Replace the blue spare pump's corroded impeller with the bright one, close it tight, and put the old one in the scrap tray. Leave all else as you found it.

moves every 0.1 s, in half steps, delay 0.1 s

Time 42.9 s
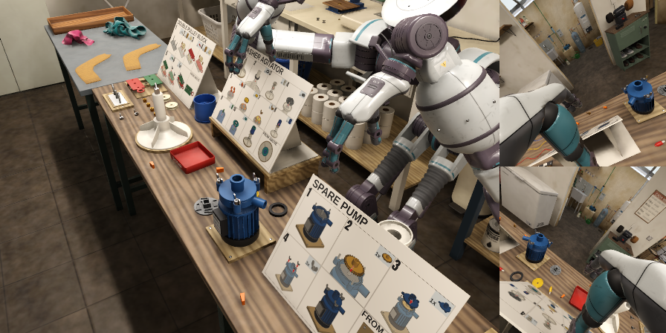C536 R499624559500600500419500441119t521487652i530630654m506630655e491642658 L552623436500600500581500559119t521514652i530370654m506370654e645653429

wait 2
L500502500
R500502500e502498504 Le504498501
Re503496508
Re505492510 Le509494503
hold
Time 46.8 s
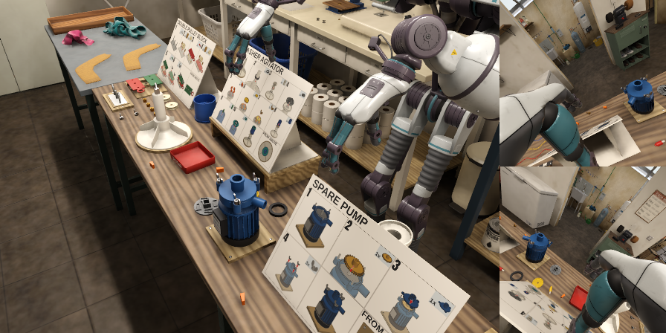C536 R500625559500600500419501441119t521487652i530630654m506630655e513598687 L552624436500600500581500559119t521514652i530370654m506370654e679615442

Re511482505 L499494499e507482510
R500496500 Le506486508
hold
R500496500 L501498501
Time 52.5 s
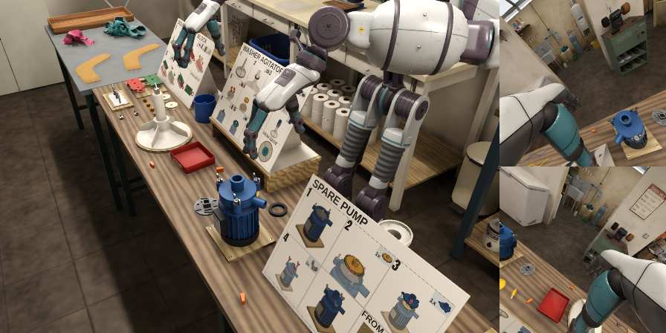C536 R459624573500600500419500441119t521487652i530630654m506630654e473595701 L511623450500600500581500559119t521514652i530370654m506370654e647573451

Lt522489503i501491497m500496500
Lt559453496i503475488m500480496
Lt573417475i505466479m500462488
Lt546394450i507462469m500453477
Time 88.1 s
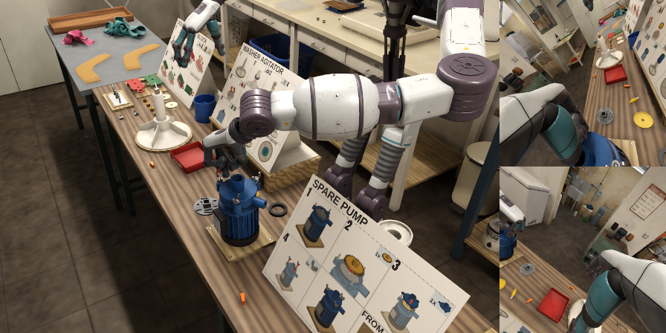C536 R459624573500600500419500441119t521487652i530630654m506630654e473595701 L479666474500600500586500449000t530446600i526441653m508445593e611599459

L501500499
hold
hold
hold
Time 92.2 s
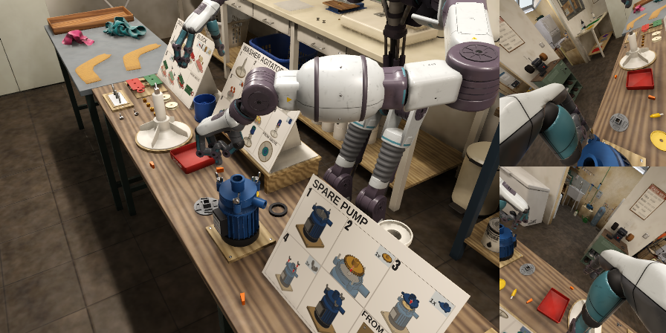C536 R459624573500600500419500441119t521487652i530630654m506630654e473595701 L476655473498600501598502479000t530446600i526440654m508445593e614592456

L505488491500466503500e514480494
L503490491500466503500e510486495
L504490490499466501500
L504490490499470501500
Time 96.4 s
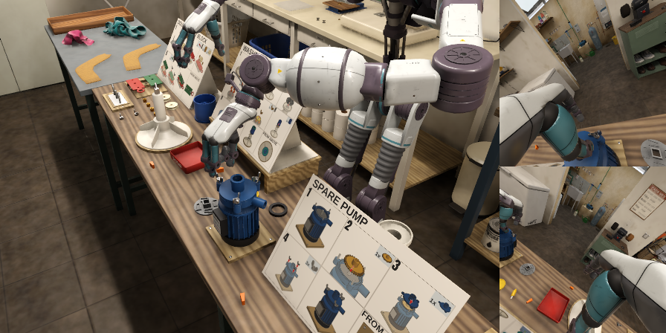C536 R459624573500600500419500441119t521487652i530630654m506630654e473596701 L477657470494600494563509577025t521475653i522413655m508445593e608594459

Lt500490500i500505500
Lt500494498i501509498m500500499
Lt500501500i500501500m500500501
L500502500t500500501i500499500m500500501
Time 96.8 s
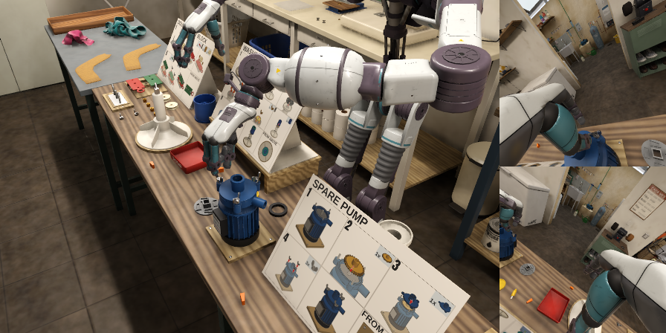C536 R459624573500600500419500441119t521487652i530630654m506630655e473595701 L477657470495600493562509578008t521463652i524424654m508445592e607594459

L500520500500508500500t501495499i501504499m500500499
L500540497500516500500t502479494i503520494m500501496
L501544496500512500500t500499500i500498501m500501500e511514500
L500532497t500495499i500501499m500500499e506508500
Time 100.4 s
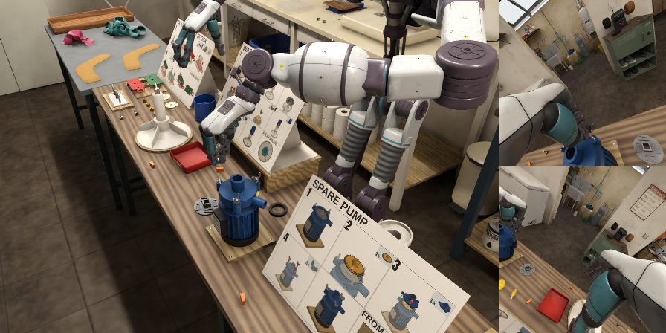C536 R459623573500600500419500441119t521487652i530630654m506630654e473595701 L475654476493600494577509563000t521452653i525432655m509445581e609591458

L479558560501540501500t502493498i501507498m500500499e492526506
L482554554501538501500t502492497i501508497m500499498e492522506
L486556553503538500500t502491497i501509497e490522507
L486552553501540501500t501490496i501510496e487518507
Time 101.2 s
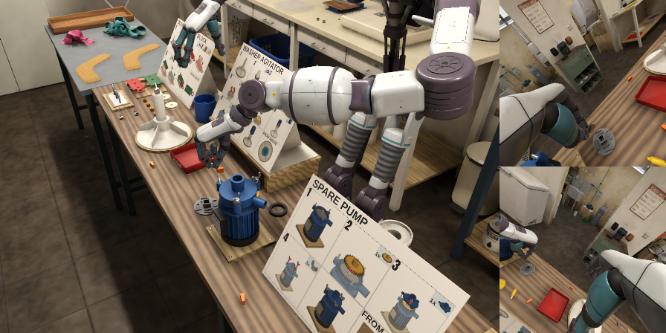C536 R459624573500600500419500441119t521487652i530630654m506630654e473596701 L467677501492600498599509512000t521451653i525433655m509444579e602600462

L482554554500540500500
L482560557501538499500e457504522
L483566556503538500500e454506525
L484574549501536501500e454514528
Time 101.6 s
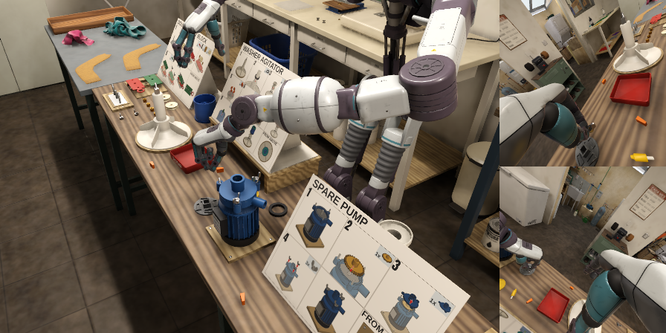C536 R459623573500600500419500441119t521487652i530630654m506630655e473595701 L463690514492600501598508480000t521451653i525433655m509444579e592602467

L488582539501532501500
L492576523500522500500
L497562509500514500500
L500544503
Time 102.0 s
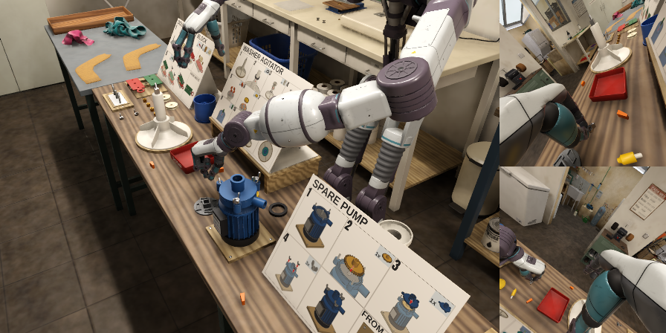C536 R458624573500600500419500441119t521487652i530630654m506630654e473595701 L461704521492600503592508462000t521451653i525433655m509444579e586607471

L501530501t502493498i501508497
L501514501t501496499i500505498
Lm500500501
Lm500501502
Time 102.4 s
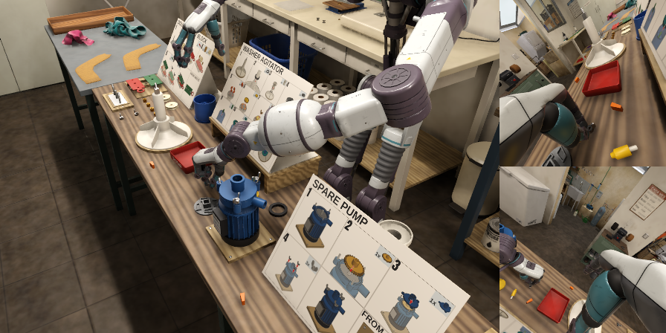C536 R459624573500600500419500441119t521487652i530630654m506630655e473595701 L461711521492600503591509460000t521452653i525432655m509444579e585611473

L500502500t502495499i501505499
hold
hold
Lt501497499i500503499
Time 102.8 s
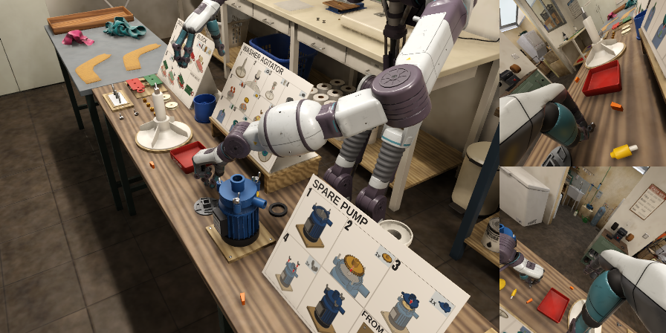C536 R459624573500600500419500441119t521487652i530630654m506630654e473595701 L461711521492600503591509460000t522452653i525432655m509445581e585611474

Lt499500500i500500499
Lt500501500i500499500
Lt500501500i500499500
Lt501501500i500499500
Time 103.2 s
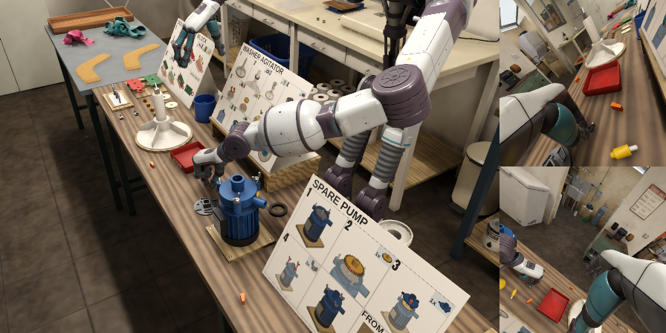C536 R459624573500600500419500441119t521487652i530630654m506630655e473595701 L461711521492600503591509460000t521453653i525431655m509445581e585611474

Lt501502500i500499500
Lt500506500i499495500
Lt500510500i499492500m500499504
Lt500510500m500500505
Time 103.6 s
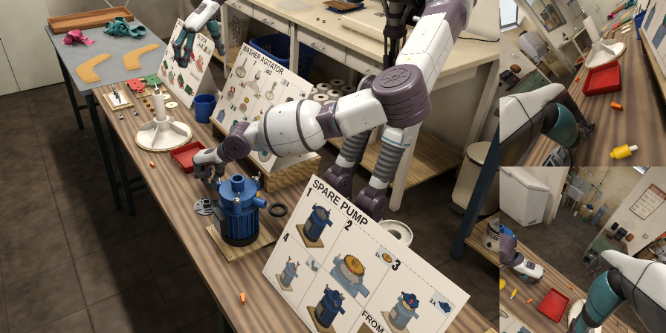C536 R459624573500600500419500441119t521487652i530630654m506630654e473595701 L461711521492600503591509460000t521456653i524428655m509445581e585611474

Lt500508500
Lt500505500m500500503
Lm500502505
Lm500501506
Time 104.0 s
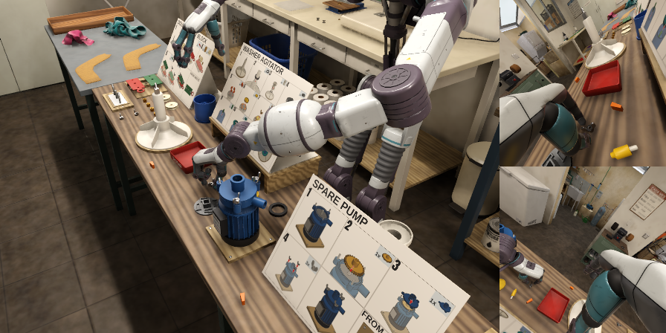C536 R459624573500600500419500441119t521487652i530630654m506630654e473595701 L461711521492600503591508460010t521464653i524422655m509445586e585611474

L500500500t500501500
Lm500499503
Lt500500501
L500490500
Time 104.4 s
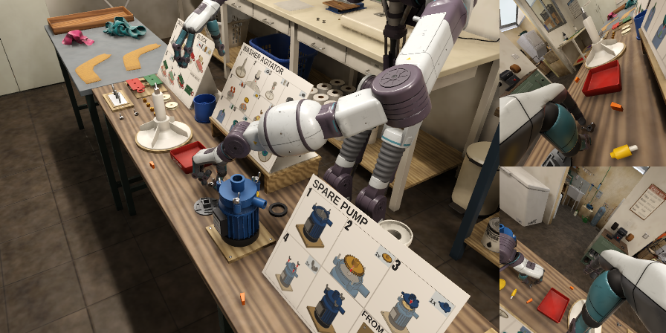C536 R459624573500600500419500441119t521487652i530630654m506630654e473595701 L461711521492600503591508460011t521465653i524422655m509446592e585611474

L501474499t500499501e503480491
L501450496t500498500e507466484
L504426493500502500500e512456478
L514414480501504499500t500498500e526452472
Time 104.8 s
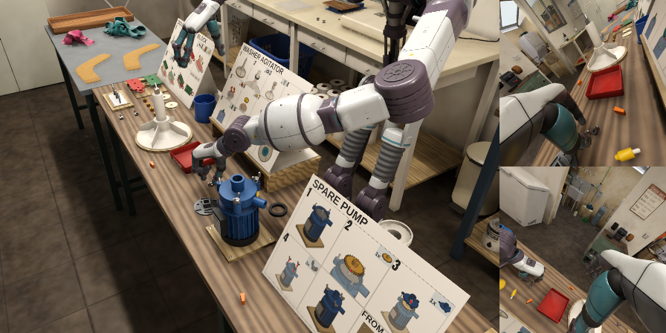C536 R459624573500600500419500441119t521487652i530630654m506630654e473596701 L461702521492600503591509459010t521464654i524422655m509446593e587605471

L526408461500508500500e541452465
L539414444501510499500t500499500e556458462
L549424434501510499500e567468461
L552426425501510499500e573474464
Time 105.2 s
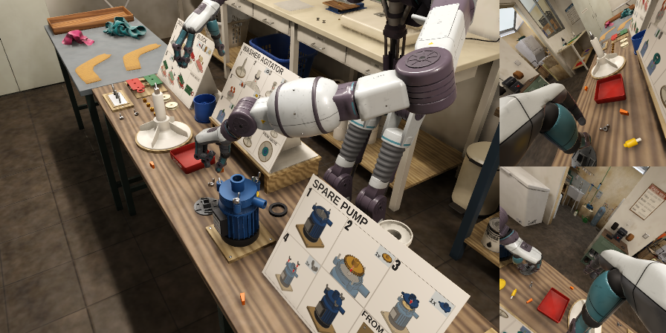C536 R459624573500600500419500441119t521487652i530630654m506630655e473596701 L467686512492600503589509455008t522462654i524422655m509446593e594598465

L555428425501512499500e573478467
L556428423501512499500e571480471
L554430422501512499500e569480477
L554428419501512499500e566480480
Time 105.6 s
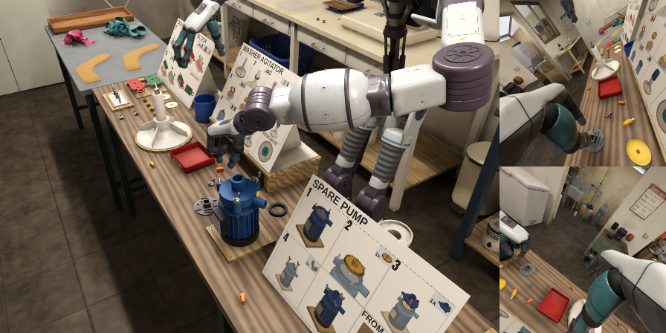C536 R459623573500600500419500441119t521487652i530630654m506630654e473595701 L480669494492600504584509447008t522462654i524422655m509446593e613592457

L556430421501512499500e560480483
L554436422501512499500e556482484
L552434422501510499500e551480487
L548454429501508499500e544488492
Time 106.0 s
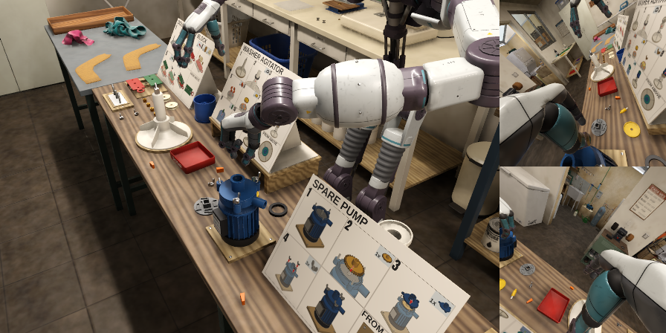C536 R459624573500600500419500441119t521487652i530630654m506630654e473595701 L490656481492600505580509441008t522462654i524422655m509446593e623588454

L541486442500506497500e532498495
L527516462500504497500e517508500
L512530481e504514501
L500522494500502500500e499510501
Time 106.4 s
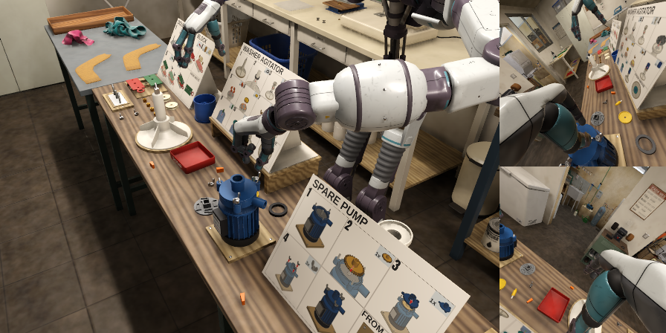C536 R459624573500600500419500441119t521487652i530630654m506630655e473596701 L498655470493600505578509438008t522462654i524422655m509446593e630588453

hold
hold
hold
hold
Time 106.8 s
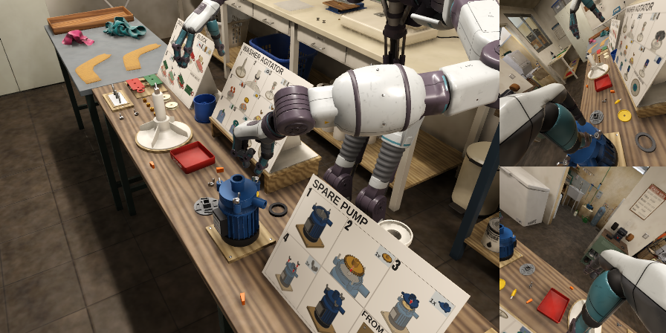C536 R458623573500600500419500441119t521487652i530630654m506630655e473595701 L497656470493600505578509438008t522462654i524422655m509446593e630589453

L500526500500492500500
L499544499500486500500
L499548499
L499532499500496500500
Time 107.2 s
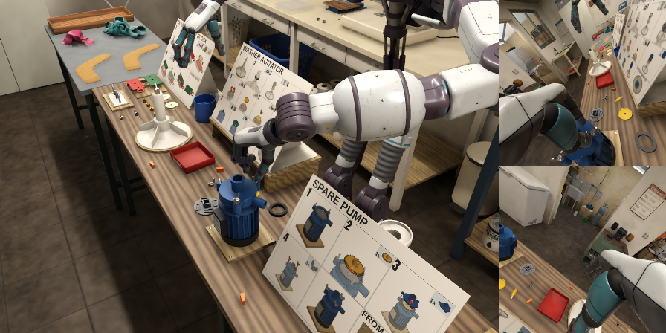C536 R459624573500600500419500441119t521487652i530630654m506630655e473595701 L497662470493600505581509442008t522462654i524422655m509446593e630591453

L500518500
hold
hold
hold
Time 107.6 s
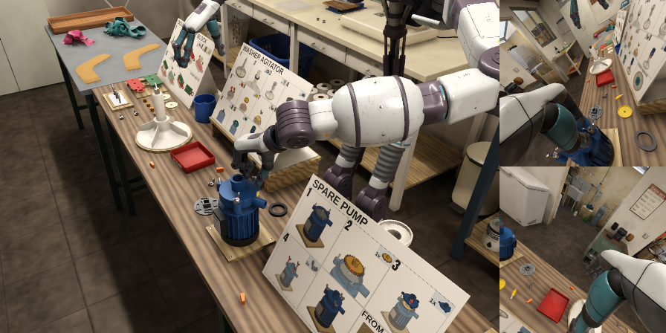C536 R459623573500600500419500441119t521487652i530630654m506630654e473595701 L497666470493600505582509443008t522462654i524422655m509446593e630593453

hold
Lt500495500i500504500
Lt500494500i501505500
Lt500494500i501506500
Lt500494500i501506500
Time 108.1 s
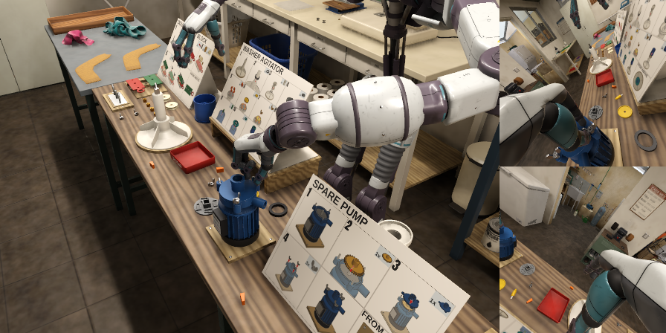C536 R459624573500600500419500441119t521487652i530630654m506630654e473595701 L497666470493600505582509443000t522457654i524427655m509446593e630593453

Lt499494500i500505500
Lt499494500i500506500
Lt500497499i500503499
Lt501495498i501506498m500500498
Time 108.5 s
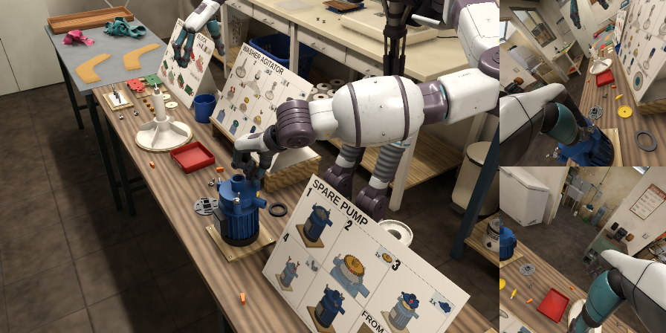C536 R459624573500600500419500441119t521487652i530630654m506630654e473595701 L497665470493600505582509443000t521452654i524431656m509446593e630593453

Lt501494497m500501496
Lt501493498i501506498
Lm500500496
Lm500500496
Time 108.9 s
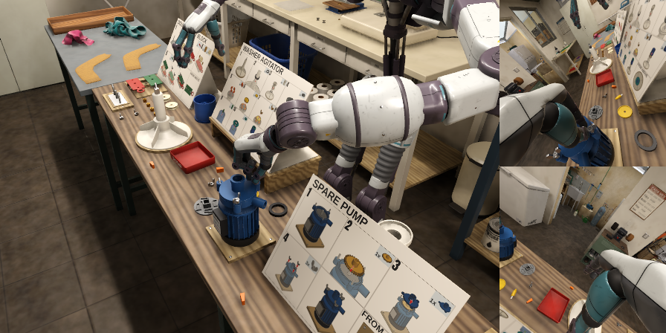C536 R459624573500600500419500441119t521487652i530630654m506630654e473595701 L497666470493600505582509443000t521452653i525432655m509446589e630593453

L500490500m500500496
L500474500m500500496e503482497
L501464499
L500464500
